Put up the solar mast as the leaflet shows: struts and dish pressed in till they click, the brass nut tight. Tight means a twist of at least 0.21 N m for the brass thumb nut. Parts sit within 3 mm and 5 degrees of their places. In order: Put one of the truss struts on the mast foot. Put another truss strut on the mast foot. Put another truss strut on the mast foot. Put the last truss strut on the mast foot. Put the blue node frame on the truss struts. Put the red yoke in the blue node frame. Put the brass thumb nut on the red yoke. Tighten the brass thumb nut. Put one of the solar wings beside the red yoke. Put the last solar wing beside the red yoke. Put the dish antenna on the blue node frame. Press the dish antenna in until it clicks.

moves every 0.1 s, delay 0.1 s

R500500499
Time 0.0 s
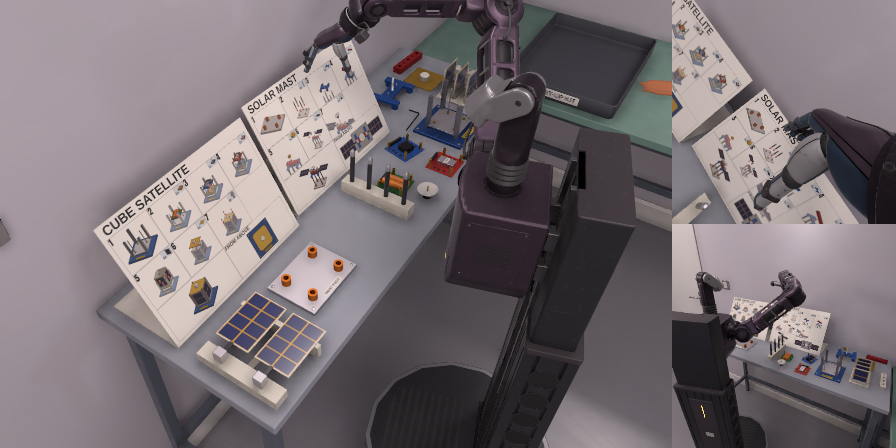C546 R497688557500600500404500527080t513490603i518589604m503590605r489590602l476588586e585655559

hold
Ri501500500r500491501l500498501
Rm501500500r500464495l502480506
Ri502500500m502500500r502447472l505455497
Rr502459456l506450473
Rl503470461
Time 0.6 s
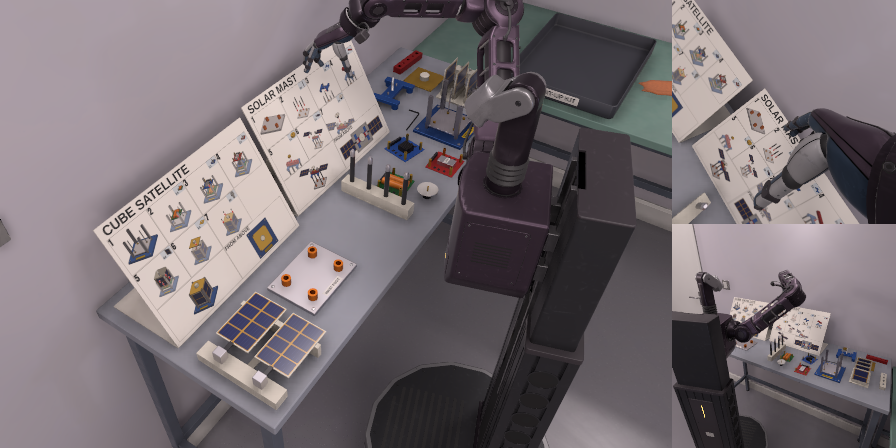C546 R497688557500600500404500526080t513490603i519589604m504590605r490551594l479563591e585655559

Rl502492470
Rl500500487
Rr500500496
R500497498r500501497
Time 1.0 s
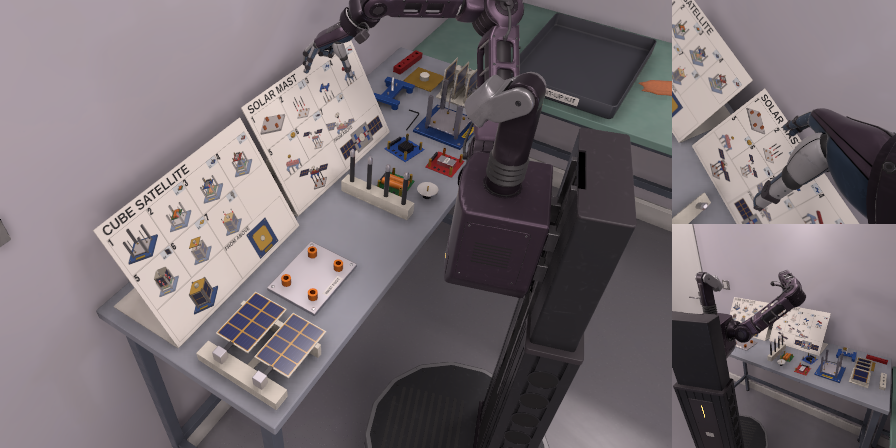C546 R497688557500600500404500526080t513489603i520589604m505590605r491533559l482533552e585655559

R500491498r500500498l500500499e500493500
R500483499r500500499e500485500
R500476499e500478500
R500472499e500476500
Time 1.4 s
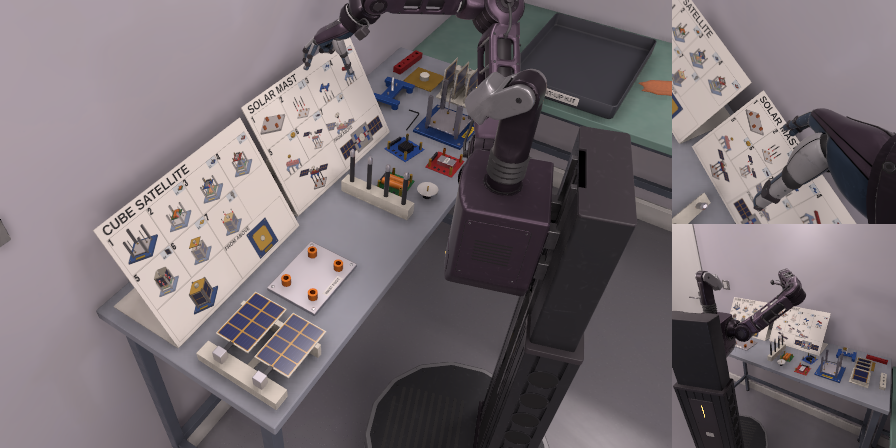C546 R497685557500600499404500526080t513489603i520589604m505590605r491534556l482532550e585652559

R500472499e500475500
R500473499e500475500
R500476499e500476500
R500478499e500478501
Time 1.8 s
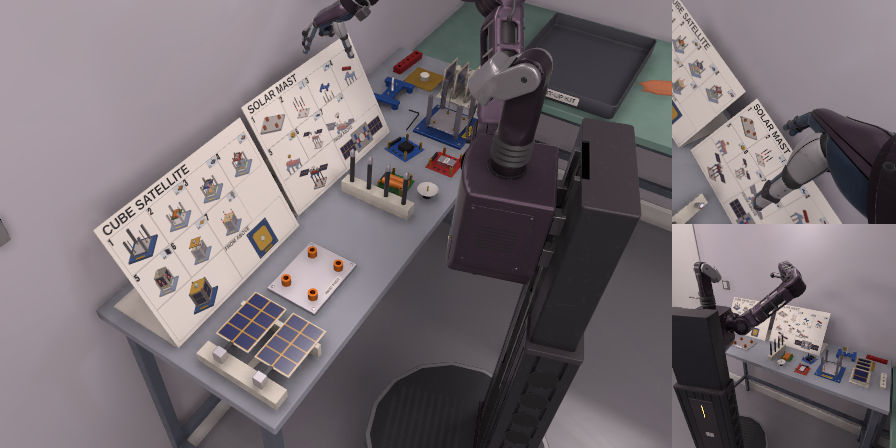C546 R497673557500600499404500526080t513489603i520589604m505590605r491534556l482532550e585640559

R499476499e500478501
R499477498e500478501
R500477498e500478501
R500480498e501479502
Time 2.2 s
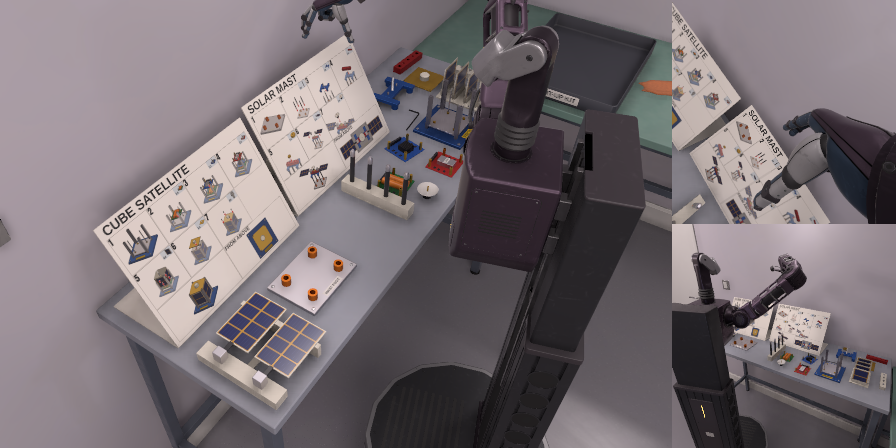C546 R497665557500600499404500526080t513489603i520589604m505590605r491534556l482532550e585634559

R500485499e501482502
hold
hold
hold
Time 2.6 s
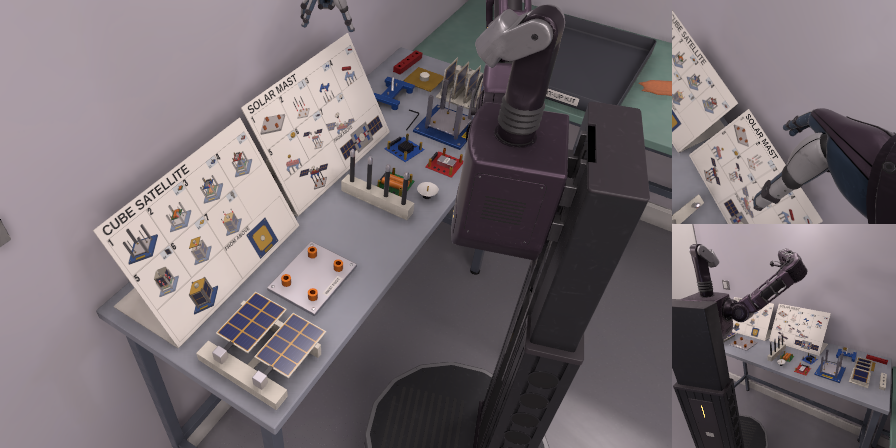C546 R497660557500600500404500527080t513489603i520589604m505590605r491534556l482532550e585627559

hold
hold
hold
R502500501
R504501506499501500500
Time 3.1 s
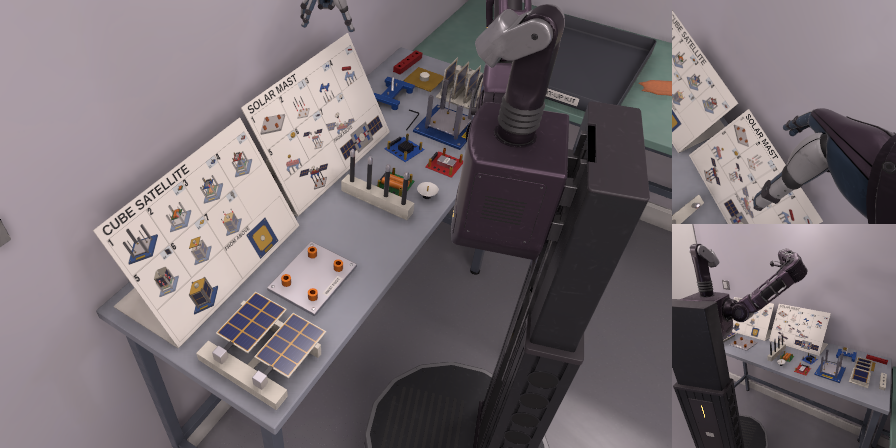C546 R497660557500600500404500526080t513489603i520589604m505590605r491534556l482532550e585627559

R508503512498501501500e510508505
R511505518497502502500e514510506
R515508524496502502500e518514507
R518513527495502502500e520519509
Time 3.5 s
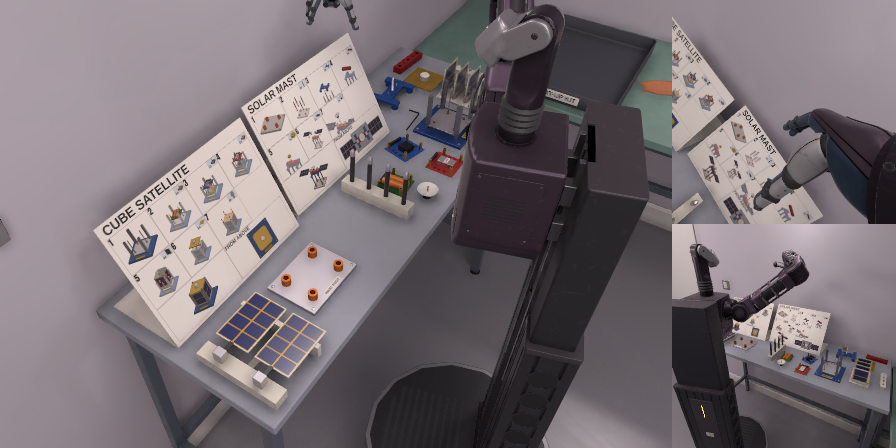C546 R500661562498600496404499528080t513489603i520589604m505590605r491534556l482532550e588629561

R520518530494501502500e522525511
R521523530493500503500e521529512
R520529528491499503500e519534513
R517536524490498503500e517538513
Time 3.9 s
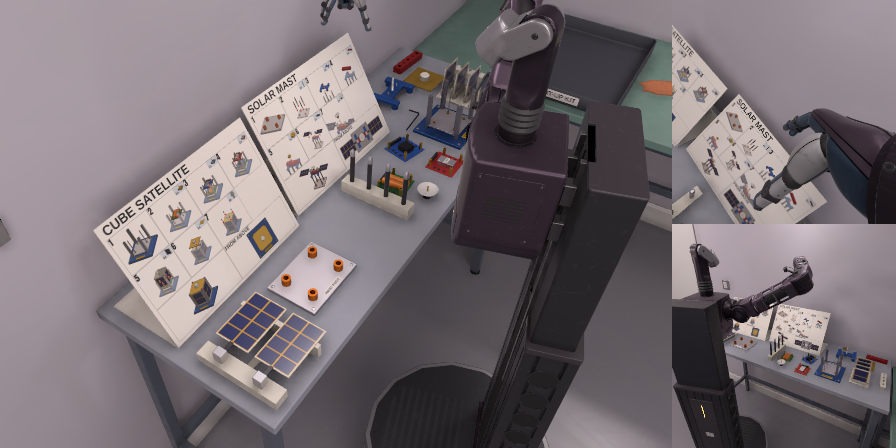C546 R508670575494599486404498529080t513489603i520589604m505590605r491534556l482532550e598642566

R512543518490496503500e512542513
R505548511489493504500e507545512
R497552502489490505500e499547512
R489554492489487505500e491549512
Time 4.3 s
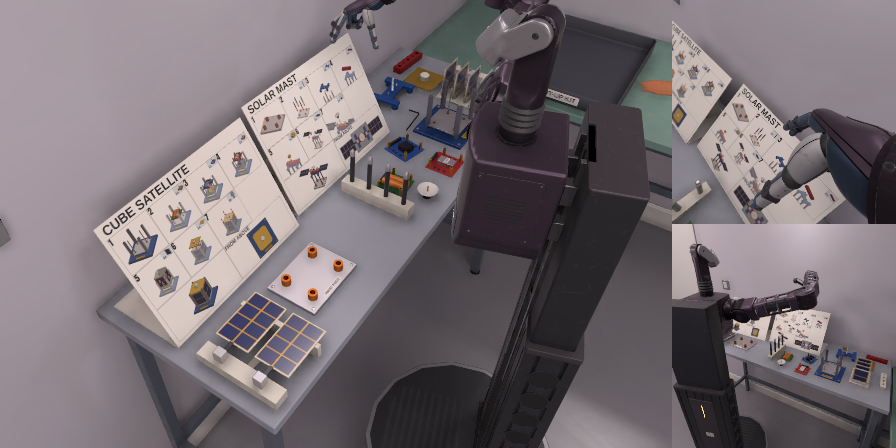C546 R511685580491596473403497523080t513489603i520589604m505590605r491534556l482532550e601654569

R480554481491484505500e482547512
R471552470492481505500e473546509
R465547461494479506500
R462541454496477506500e460539504
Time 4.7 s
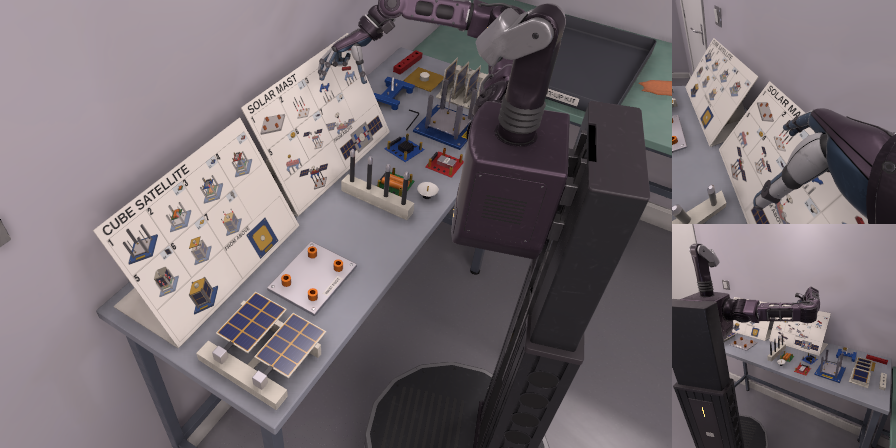C546 R503705572492591459400491502080t513489603i520589604m505590605r491534556l482532550e595672574

R460534448499476506500e456521502
R459526444502474507500e451509500
R462521444505474507500e450502498
R466517446507475506500e452498495
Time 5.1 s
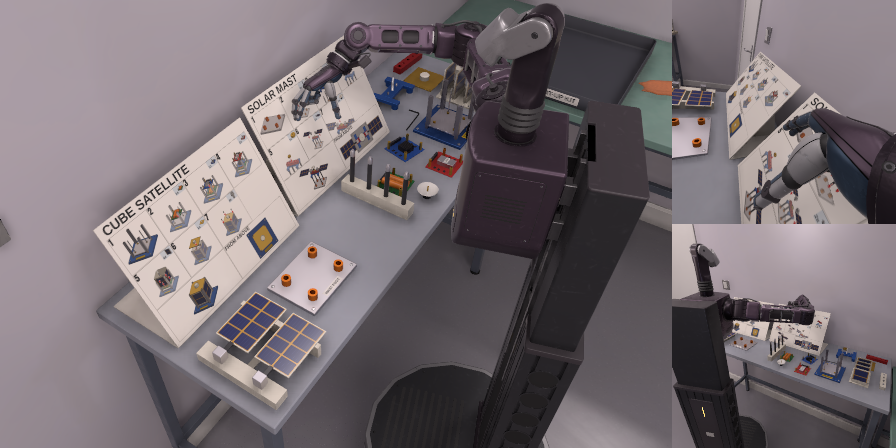C546 R488718552498590457406483469080t513489603i520589604m505590605r491534556l482532550e578682574

R471512450509476506500e453491493
R475509456511477506500e456486491
R479506462513478505500e458483489
R483504469514480505500e464479489
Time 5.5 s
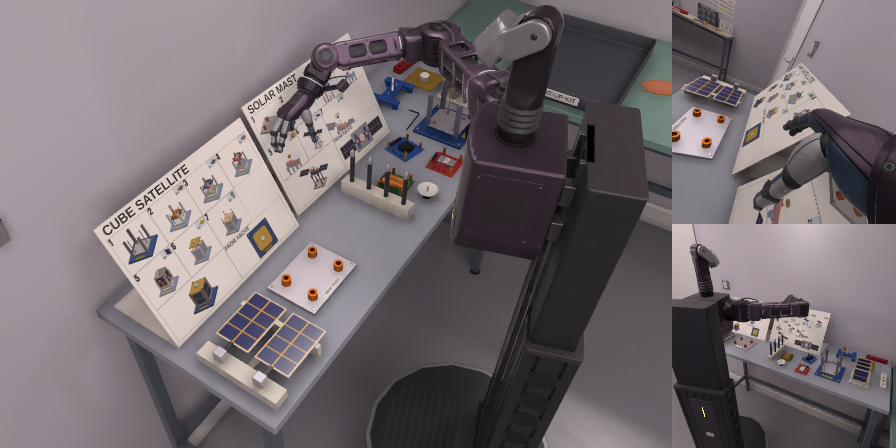C546 R477723534503595468422482439080t513489603i520589604m505590605r491534556l482532550e560680572

R486502475514482505500
R488501482513485504500
R491499488513487503500
R493498493512489503500
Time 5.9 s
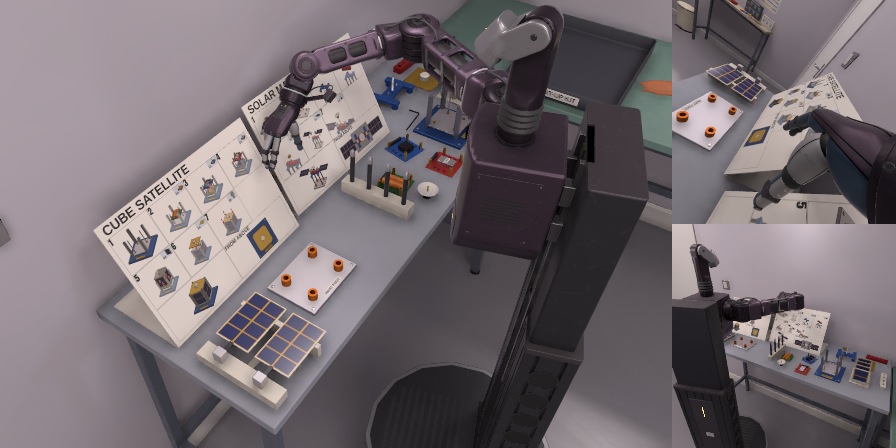C546 R472724527503599486439491421080t513489603i520589604m505590605r491534556l482532550e547674567

R494498495510492503500e486469490
R496498497507494502500e489467491
R497497499505497502500
R500499499503498501500
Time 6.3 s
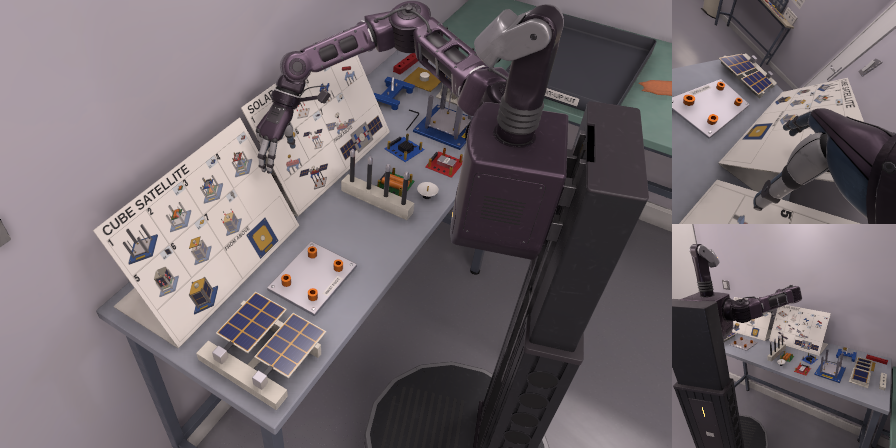C546 R469724526501600498448499414080t513489603i520589604m505590605r491534556l482532550e541665564

hold
hold
hold
hold
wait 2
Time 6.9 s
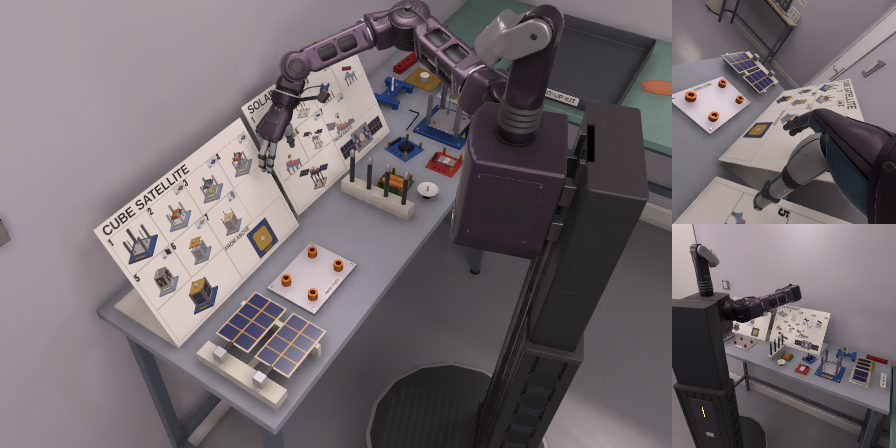C546 R469723526500600500449500414080t513489603i520589604m505590605r491534556l482532550e541664563

R501499497
hold
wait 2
R501499499 B500500499
B500503493
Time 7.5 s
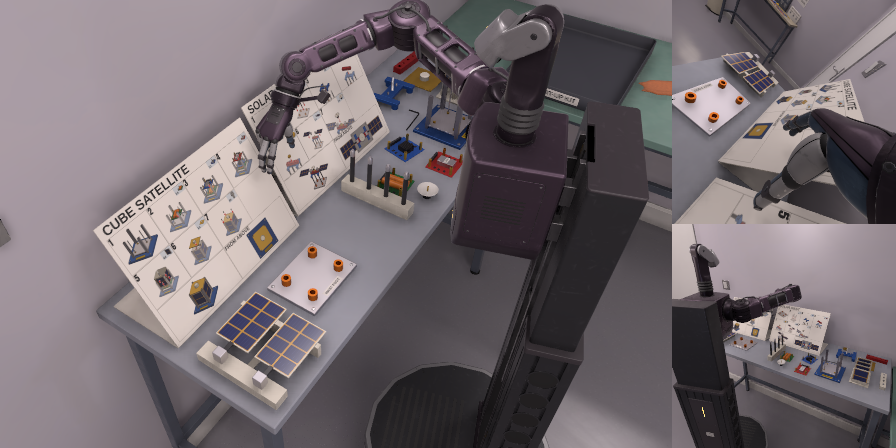C546 R469723525500600500449500414080t513489603i520589604m505590605r491534556l482532550e541664563

B500508481
B499514466
R501499497500500500500 B499518452
B500523442
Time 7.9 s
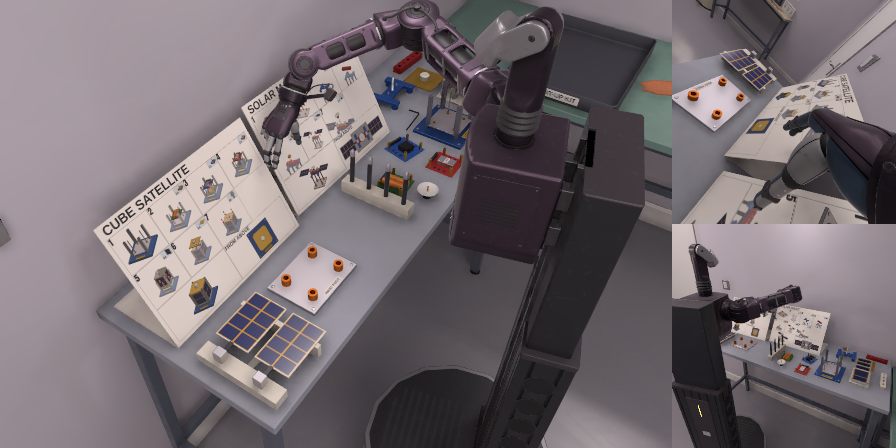C546 R473723530500600500443500418080t513489603i520589604m505590605r491534556l482532550e546664562

B500526433
B500529427
B500530423
B500531422
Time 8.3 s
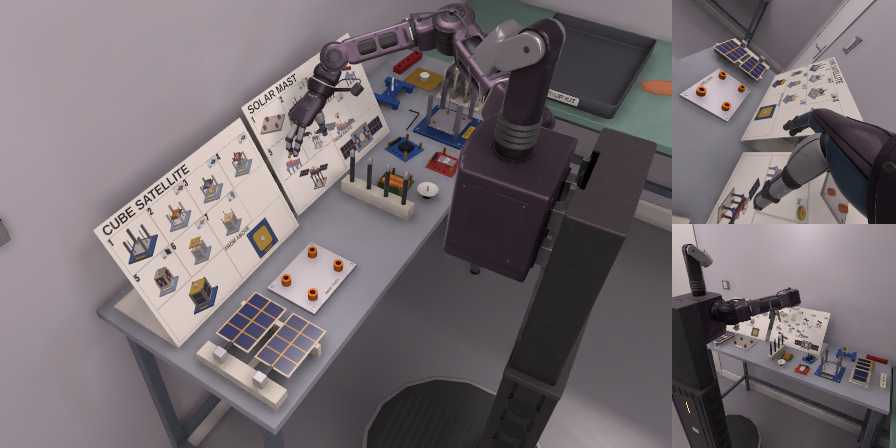C546 R487723540500600500428500430080t513489603i520589604m505590605r491534556l482532550e564664558

R500499498 B500529426
B500526433
B500523441
B500519450
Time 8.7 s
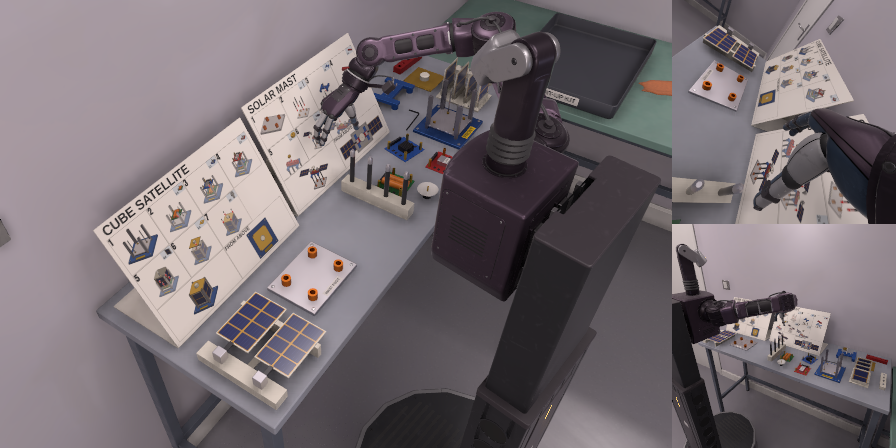C546 R504723547500600500415500447080t513489603i520589604m505590605r491534556l482532550e583664549

B500514464
B500509478
hold
hold
